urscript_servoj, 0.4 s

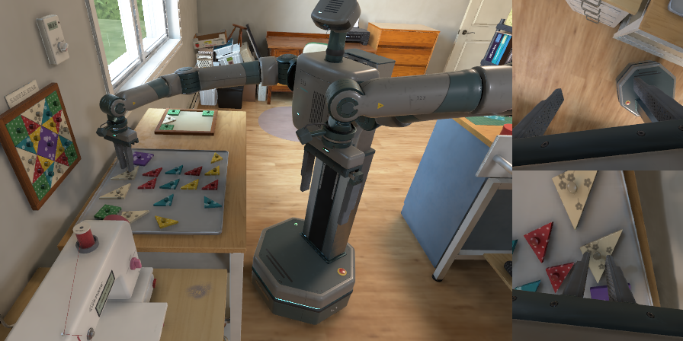R joints 82 28 -83 53 -97 88 -8, 783 -295 890, 0 0 -100, 55 -83 0, 28. L joints -13 119 20 120 117 -80 36, 440 435 1118, 0 0 -100, 0 -100 0, 128. Torso joints 700. Base. Camera 897 840 1594, -45 -70 -56, -86 51 5
servoj([1.4332, 0.4855, -1.4508, 0.9333, -1.7016, 1.5407, -0.1447]) # right
rq_move(199) # right
servoj([-0.2269, 2.0730, 0.3527, 2.0984, 2.0409, -1.4041, 0.6358]) # left
rq_move(0) # left
set_torso([0.700])
set_base([0.000, 0.000, 0.0000])

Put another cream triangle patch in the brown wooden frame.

servoj([1.4112, 0.4715, -1.4552, 0.9082, -1.7091, 1.5151, -0.1545]) # right
set_base([0.000, 0.000, -0.0001])
